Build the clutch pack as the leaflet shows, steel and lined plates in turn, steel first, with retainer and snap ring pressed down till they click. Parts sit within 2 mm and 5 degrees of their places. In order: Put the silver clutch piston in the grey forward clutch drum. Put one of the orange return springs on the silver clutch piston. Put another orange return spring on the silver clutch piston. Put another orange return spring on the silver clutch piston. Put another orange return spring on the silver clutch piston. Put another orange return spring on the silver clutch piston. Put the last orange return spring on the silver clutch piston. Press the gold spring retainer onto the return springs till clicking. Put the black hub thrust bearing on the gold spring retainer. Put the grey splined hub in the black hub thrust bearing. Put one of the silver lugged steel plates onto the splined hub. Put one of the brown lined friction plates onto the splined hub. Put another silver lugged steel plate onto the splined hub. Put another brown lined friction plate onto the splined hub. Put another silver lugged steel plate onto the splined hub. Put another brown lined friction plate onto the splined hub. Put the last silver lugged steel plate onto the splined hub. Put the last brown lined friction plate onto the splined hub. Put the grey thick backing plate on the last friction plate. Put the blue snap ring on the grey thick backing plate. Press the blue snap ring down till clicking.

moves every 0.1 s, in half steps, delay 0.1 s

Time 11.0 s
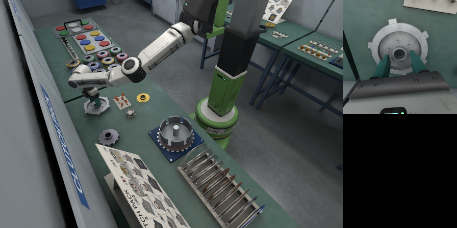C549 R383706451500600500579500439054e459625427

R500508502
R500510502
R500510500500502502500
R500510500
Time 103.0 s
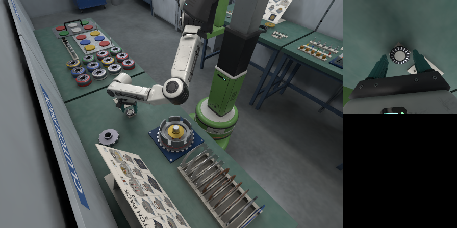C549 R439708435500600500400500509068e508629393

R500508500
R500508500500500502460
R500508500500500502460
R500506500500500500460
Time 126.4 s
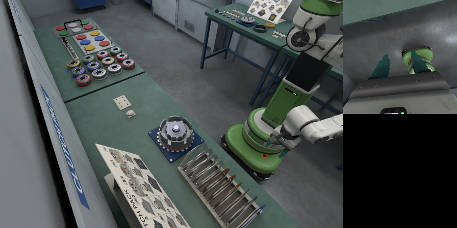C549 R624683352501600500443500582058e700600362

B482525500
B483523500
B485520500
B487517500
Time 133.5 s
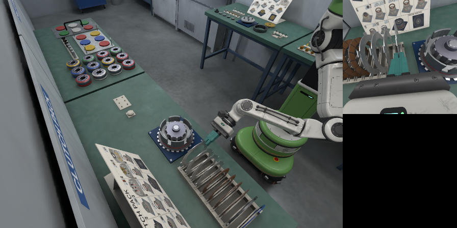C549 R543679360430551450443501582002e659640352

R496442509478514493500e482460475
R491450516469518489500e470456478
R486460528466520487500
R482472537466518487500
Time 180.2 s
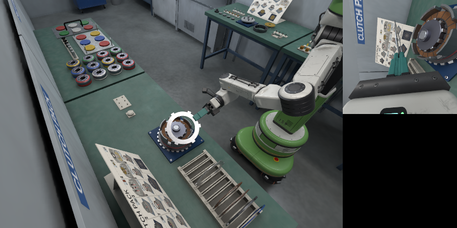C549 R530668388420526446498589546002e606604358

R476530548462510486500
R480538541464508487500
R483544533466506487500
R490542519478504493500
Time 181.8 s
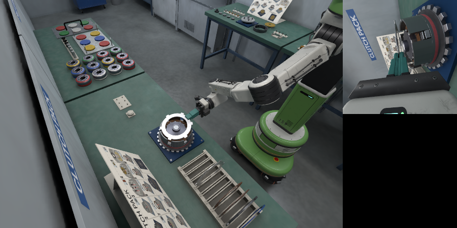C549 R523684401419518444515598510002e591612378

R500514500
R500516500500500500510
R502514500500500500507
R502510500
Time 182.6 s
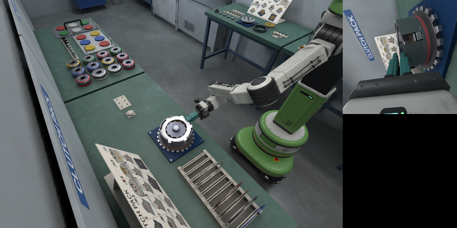C549 R523688401419518444515598510009e592616380

R517496511
R517494511
R517490511
R514488509
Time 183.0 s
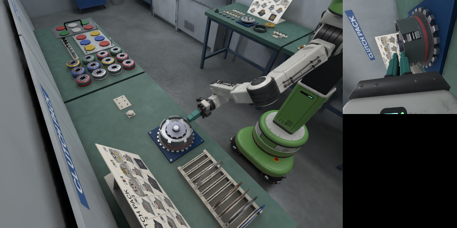C549 R527687403419518444515598510008e592616380

R510492506
hold
hold
hold
R507486503504498501509
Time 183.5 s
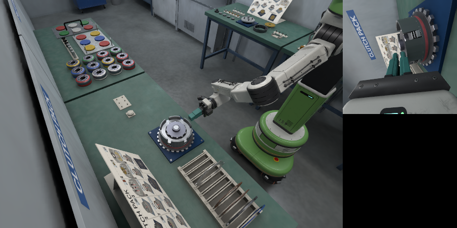C549 R528686404419518444515598510008e592615380

R515472503511498504500
R532456495521496510500
R547446481529494512500e536478439
R559448462534492515500
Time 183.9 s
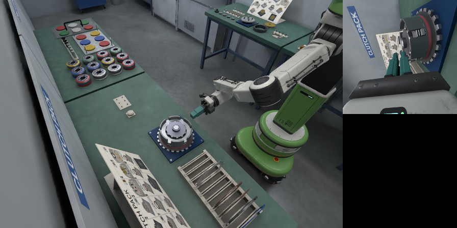C549 R531681404419520445512598518013e593612376

R564458447536490515500
R564468437536490515500
R562478429536490515500
R563486425536488515500
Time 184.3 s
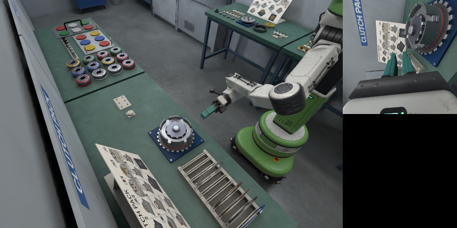C549 R544672394420526445500591543017e606607359

R561490423534488515500
R559494423534488515500
R558498421536486515500
R558500421536486515500e620480449
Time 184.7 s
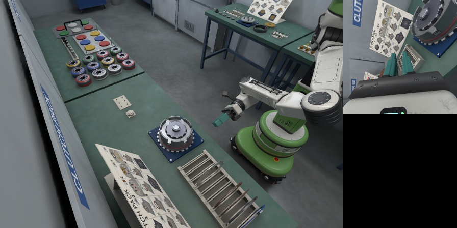C549 R557670378422531446487576563017e626603344

R556502420534486513500
R556504418534486513500e626476466
R554506418534486513500e644492476
R551506417534484515500e657510490
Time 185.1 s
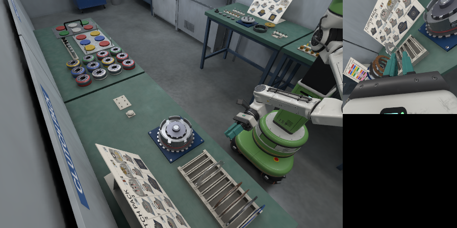C549 R569670362424537447473556578017e650598336

R549508415534484515500e655516505
R542510413534484513500e643516515
R538514412534484513500e611506518
R527520410534484513500e573496515
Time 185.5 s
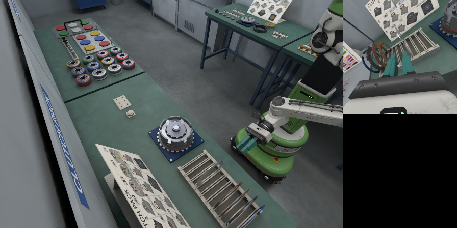C549 R579672344426543448459532585017e681601336

R517526410534482513500e543494509
R498530416531482511500e511504504
R482534426527486510500e487512499
R474530448515492505500e472514496
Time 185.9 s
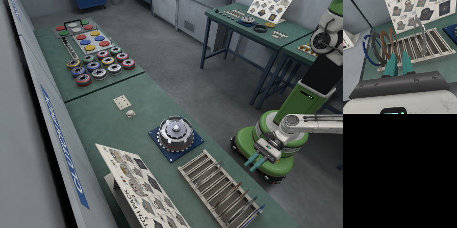C549 R582677326428548450446508584017e691601338

R477520470506496501500
R485510489
R495504497500500500500
hold
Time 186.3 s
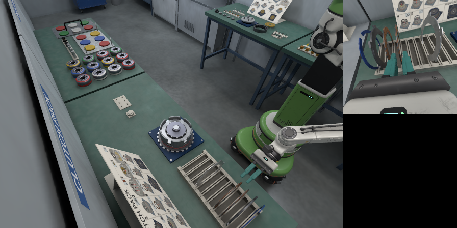C549 R577682318429550450443500582017e687603337

hold
R500500500
R498502498
R495504497
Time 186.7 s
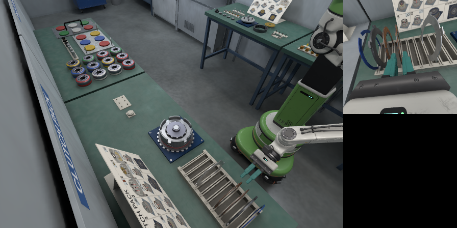C549 R577682318429550450443500582017e687604337

R493506495
R493506495
R493506495
R492504493
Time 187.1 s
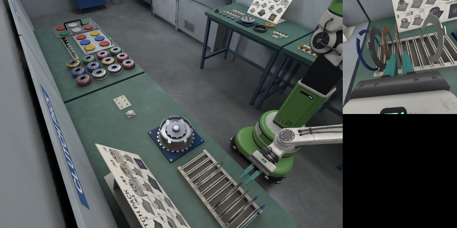C549 R576684317429550450443500582017e685604337

R492504493
R493504495500500500482
R493504497
hold
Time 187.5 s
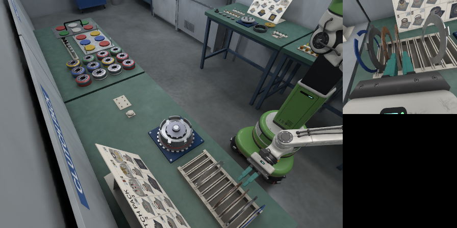C549 R574685316429550450443500582017e684605337

hold
hold
hold
hold
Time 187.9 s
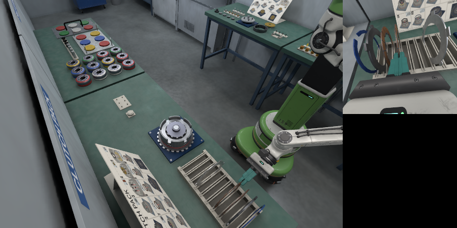C549 R574685316429550450443500582003e683605337

hold
Re509510504
Re523528511
Re531542518
Re531546520
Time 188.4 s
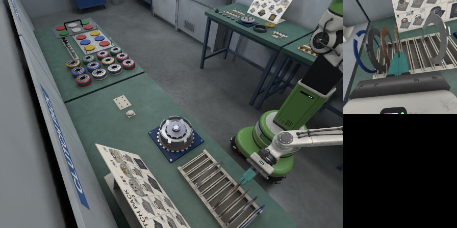C549 R574685316429550450443500582003e685608338

R500496500e527542521
R500484500e524526515
R500468500e515496503
R500450500e510468492
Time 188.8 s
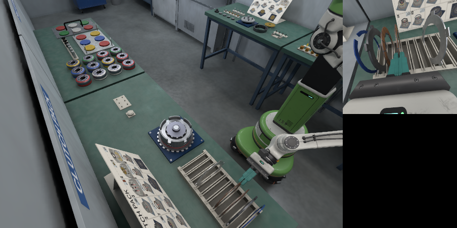C549 R574684316429550450443500582003e690615342

R500432500496502501500e510452488
R497414503487508497500e505436485
R494404510478512493500e503432485
R486400521474516492500e508452492
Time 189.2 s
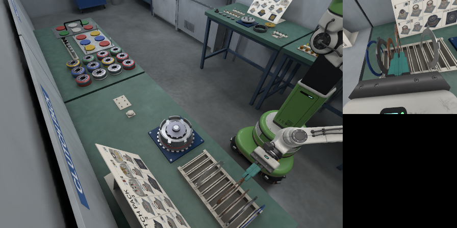C549 R574671316429549450445504583003e692606339

R479404533469516490500e503480497
R470414548469516490500e492506500
R461428564469516490500e474506493
R454446578467516491500e450504489
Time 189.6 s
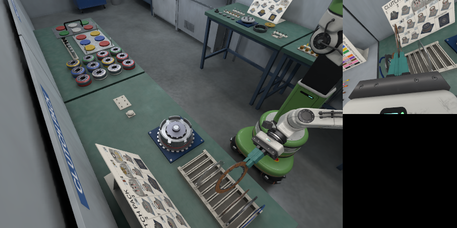C549 R570652322427545449455525586003e691599338

R448462587465516489500e429498483
R445478594465516489500e409500485
R444490597466516487500e397506490
R444502597466516487500e382496495
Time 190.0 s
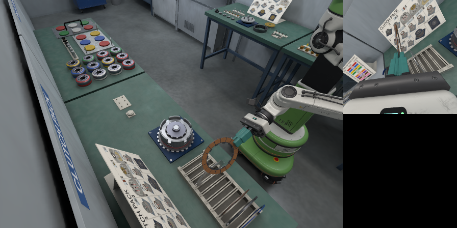C549 R560643340424539447468549581003e677599335

R444510597466514487500e372498504
R444514597465514489500
R444520597465512489500
R445524594464512487500
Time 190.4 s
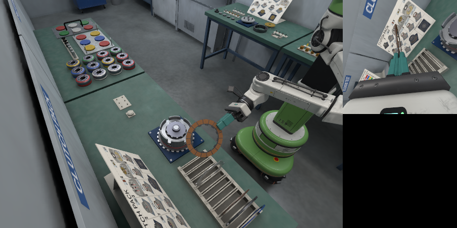C549 R548645360422533447482570570003e652600336

R447530594464512487500
R449536591464512487500
R450542589464510487500
R451552585464510485500
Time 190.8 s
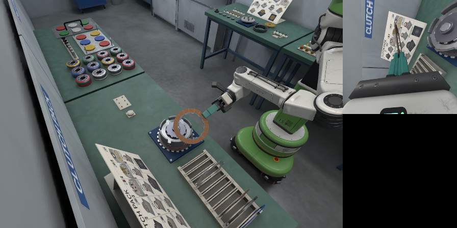C549 R537651379421527445494586550003e625604345

R456562579464510485500e410536575
R460572568464510487500e427544576
R468582558466508487500
R478586540469506489500
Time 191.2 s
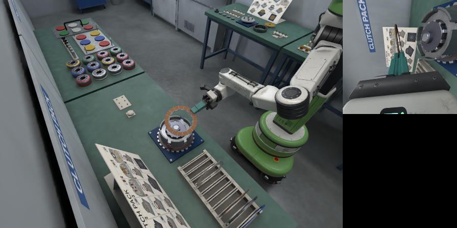C549 R527664395419521445506596527003e606611360

R487582525475506491500
R494562511487504495500
R499540504
R500518502
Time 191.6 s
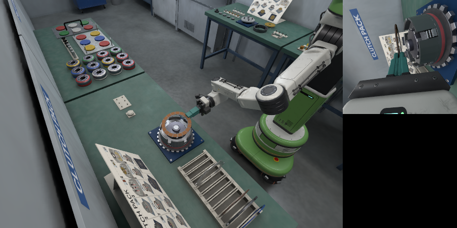C549 R523681401418516445514599509003e599619372

R502506500
hold
hold
hold
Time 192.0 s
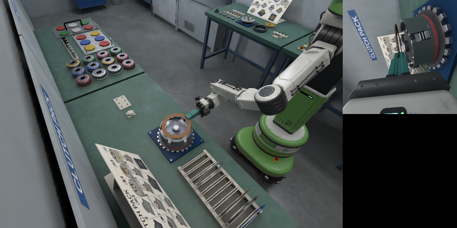C549 R524683401418517445514599509003e599621373

R500504498
R497510497498498502500
R498514498
R500516500500500500510
R500516500500502500506
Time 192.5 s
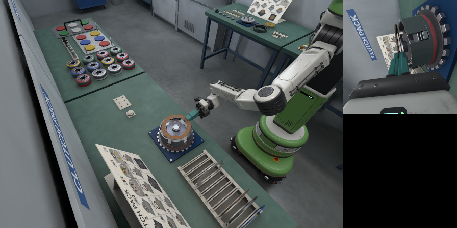C549 R523685401419516444513599509003e599623374

R500514500
hold
hold
R507500505
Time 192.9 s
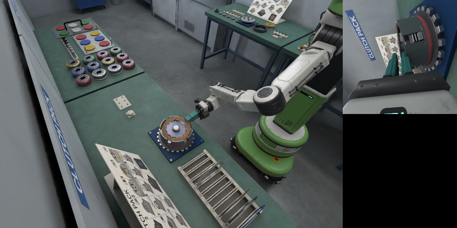C549 R523688401418516445514599509011e599624375

R512496508
R517496511
R517494511
R517490513
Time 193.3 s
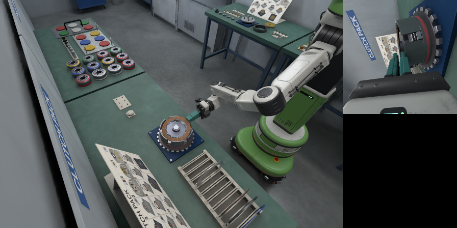C549 R525688402418516445514599509008e599624375

R514488509
R510492506
hold
hold
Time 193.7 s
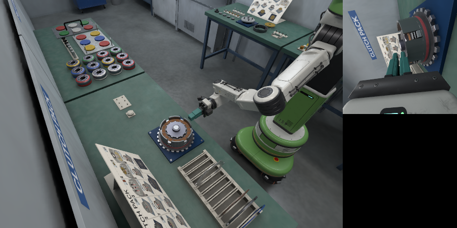C549 R528686404418516445514599509008e599623374

hold
R506488501507498503510
R515476501516496507500
R528464490525494511500
R540460479531494511500
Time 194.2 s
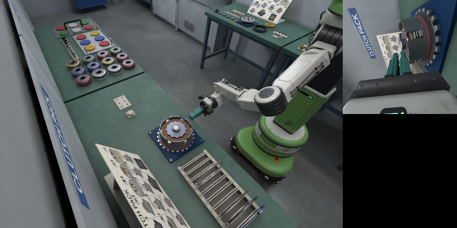C549 R529684404419518444511598514008e600623373

R548464465534492513500e556494438
R548474459536492515500
R547480453536490515500
R546482449534490515500
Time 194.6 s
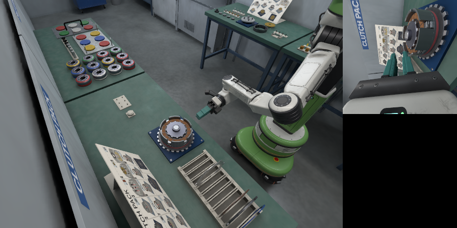C549 R539677398420524445501593538018e611621361

R546488449534490515500
R548490446534488515500
R547492444536488513500
R545494445536488513500
